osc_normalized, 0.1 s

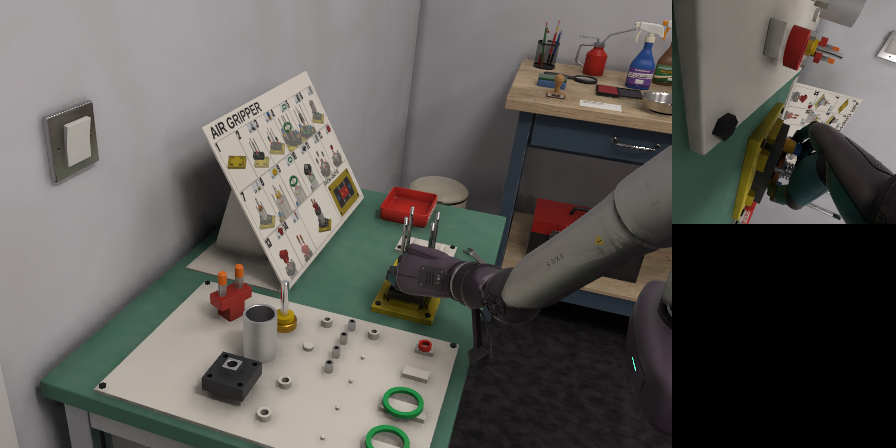R 491 -33 39, 25 -90 -37, 96 27 1, 30, tips 15 15 124, 15 75 125, 6 44 64, -10 42 57, -22 41 52. Base. Camera 344 881 588, 27 -85 -46, -94 -33 6

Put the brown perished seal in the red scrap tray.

[0.003, -0.004, 0.040, 0.000, 0.000, 0.000, 0.67, 0.000, 0.000, 0.000, 0.000, 0.000, 0.000, 0.000, 0.000, 0.000, 0.000, 0.000, 0.000, 0.000, 0.000, 0.000, 0.000, 0.000, 0.000]
